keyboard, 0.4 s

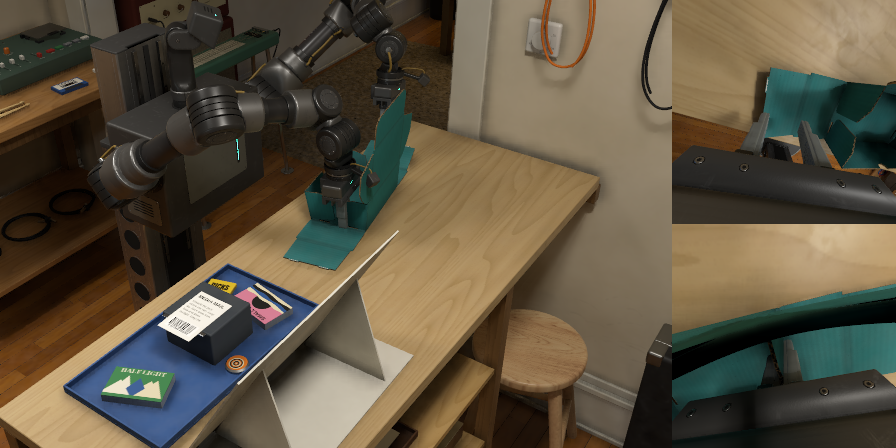R 5 1014 1503, 5 100 -2, -40 0 -91, 2. L 120 949 1822, -3 98 -19, -39 -19 -90, 41. Base. Camera 1879, -1 56 83, 100 1 0

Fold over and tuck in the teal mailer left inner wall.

R> x2 L> d13 f9 w36 k11 q1 j1 x20
